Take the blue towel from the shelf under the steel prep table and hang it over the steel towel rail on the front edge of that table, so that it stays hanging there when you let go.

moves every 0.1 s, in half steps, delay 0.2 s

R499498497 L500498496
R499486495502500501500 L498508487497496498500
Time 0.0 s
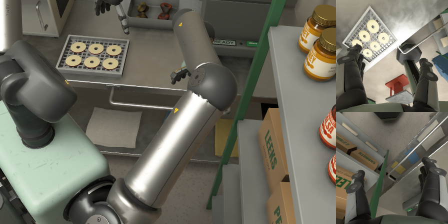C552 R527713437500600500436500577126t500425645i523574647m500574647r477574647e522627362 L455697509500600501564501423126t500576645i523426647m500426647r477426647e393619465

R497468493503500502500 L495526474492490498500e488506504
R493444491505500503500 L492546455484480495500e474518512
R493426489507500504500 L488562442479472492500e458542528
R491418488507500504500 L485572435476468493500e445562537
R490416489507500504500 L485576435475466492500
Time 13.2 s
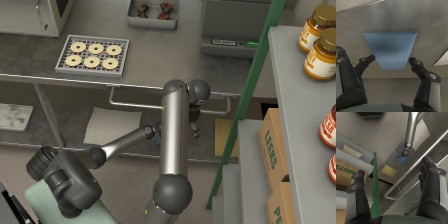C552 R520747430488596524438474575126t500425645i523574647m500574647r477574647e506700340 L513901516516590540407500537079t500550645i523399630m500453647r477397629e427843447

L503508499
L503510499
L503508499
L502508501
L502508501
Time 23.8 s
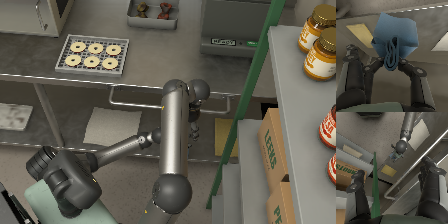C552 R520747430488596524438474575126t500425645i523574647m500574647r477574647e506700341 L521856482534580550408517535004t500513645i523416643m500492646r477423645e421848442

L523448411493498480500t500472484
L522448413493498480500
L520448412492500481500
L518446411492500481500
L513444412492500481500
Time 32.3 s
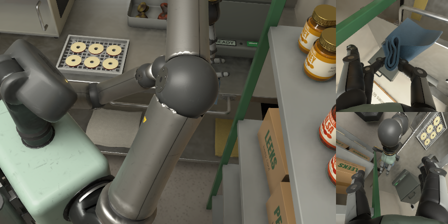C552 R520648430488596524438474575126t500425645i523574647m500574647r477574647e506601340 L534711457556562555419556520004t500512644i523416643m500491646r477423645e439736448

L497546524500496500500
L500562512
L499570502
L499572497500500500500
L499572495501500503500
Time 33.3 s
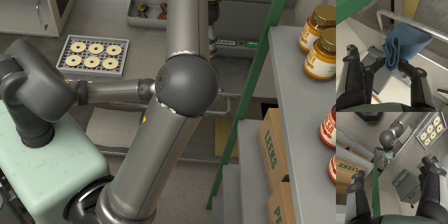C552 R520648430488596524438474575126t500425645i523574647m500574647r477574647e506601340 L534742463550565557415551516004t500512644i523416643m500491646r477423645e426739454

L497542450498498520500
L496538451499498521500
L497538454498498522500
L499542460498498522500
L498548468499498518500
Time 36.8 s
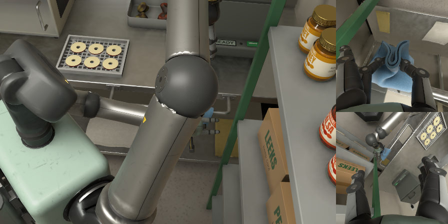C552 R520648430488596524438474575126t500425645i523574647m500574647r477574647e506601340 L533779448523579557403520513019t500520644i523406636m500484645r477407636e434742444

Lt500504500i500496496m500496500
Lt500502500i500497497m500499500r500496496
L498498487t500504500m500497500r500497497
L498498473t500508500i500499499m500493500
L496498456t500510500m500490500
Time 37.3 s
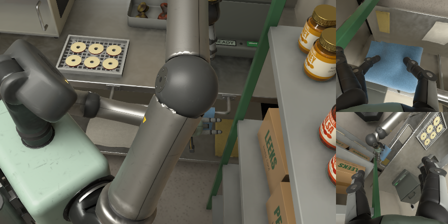C552 R520648430488596524438474575126t500425645i523574647m500574647r477574647e506601340 L533779447523579557403520513054t500536645i523398629m500465646r477400632e434742443

L493498445499500502500t500512500m500489500r500497498
L493500438497502501500t500512500m500489500
L494500436t500510500m500491500r500497497
L495500446498502499500
L496500460498502499500
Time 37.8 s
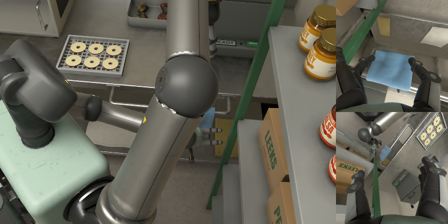C552 R520648430488596524438474575126t500425645i523574647m500574647r477574647e506601340 L532779435524580556403520513081t500550645i523398629m500451647r477399631e437743440

L497500475
hold
hold
hold
hold
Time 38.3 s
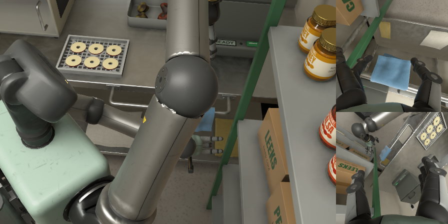C552 R520648430488596524438474575126t500425645i523574647m500574647r477574647e506601340 L531779427525580555403520514089t500554645i523398629m500447647r477398629e439743438

hold
hold
hold
L497498501
hold
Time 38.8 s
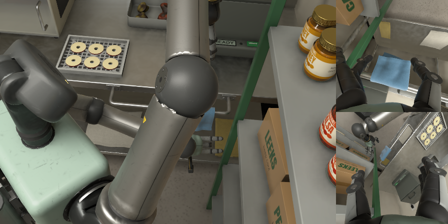C552 R520648430488596524438474575126t500425645i523574647m500574647r477574647e506601340 L531779427524580555403520514089t500554645i523398629m500447647r477398629e439743438

hold
hold
hold
hold
hold
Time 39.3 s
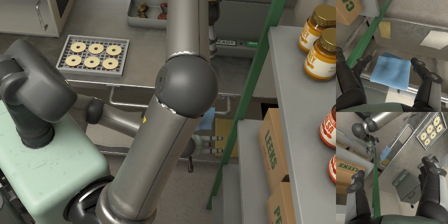C552 R520648430488596524438474575126t500425645i523574647m500574647r477574647e506601340 L531779427524580555403520514089t500554645i523398629m500447647r477398629e438743438

hold
hold
hold
hold
hold
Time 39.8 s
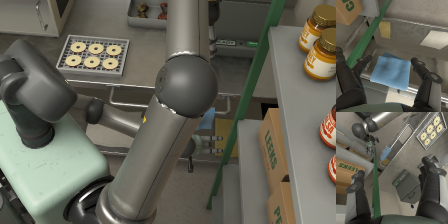C552 R520648430488596524438474575126t500425645i523574647m500574647r477574647e506601340 L531779427524580555403520514089t500554645i523398629m500447647r477398629e438743438

hold
hold
hold
hold
hold
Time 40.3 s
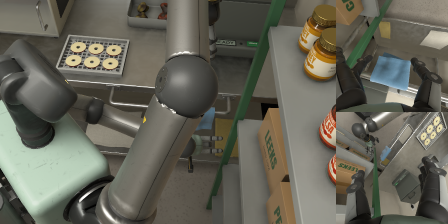C552 R520648430488596524438474575126t500425645i523574647m500574647r477574647e506601340 L531779427524580555403520514089t500554645i523398629m500447647r477398629e438743438

hold
hold
hold
hold
hold
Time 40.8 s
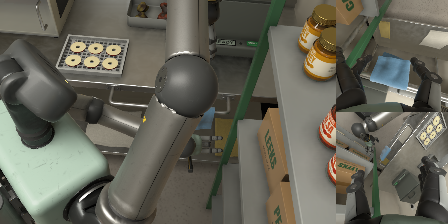C552 R520648430488596524438474575126t500425645i523574647m500574647r477574647e506601340 L531779427524580555403520514089t500554645i523398629m500447647r477398629e438743438

done
